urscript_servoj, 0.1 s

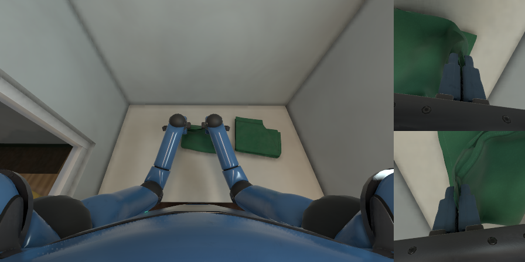R joints -18 13 94 -5 -81 -71, 593 -66 148, 45 6 -89, -89 3 -45, 7. L joints -17 13 94 -4 -81 -72, 593 74 147, 45 -6 -89, 90 3 44, 7. Torso joints 766. Base. Head 0 57. Camera 100 0 879, 54 0 -84, 0 -100 0
servoj([-0.3201, 0.2342, 1.6427, -0.0882, -1.4111, -1.2405]) # right
rq_move(235) # right
servoj([-0.3004, 0.2294, 1.6489, -0.0717, -1.4170, -1.2634]) # left
rq_move(236) # left
set_torso([0.766])
set_base([0.000, 0.000, 0.0000])
set_head([-0.0006, 0.9992])

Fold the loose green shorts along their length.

servoj([-0.3383, 0.1922, 1.7796, -0.0955, -1.5099, -1.2323]) # right
rq_move(243) # right
servoj([-0.3185, 0.1811, 1.7935, -0.0814, -1.5064, -1.2540]) # left
rq_move(241) # left
set_base([0.000, 0.000, 0.0004])
set_head([-0.0025, 0.9993])
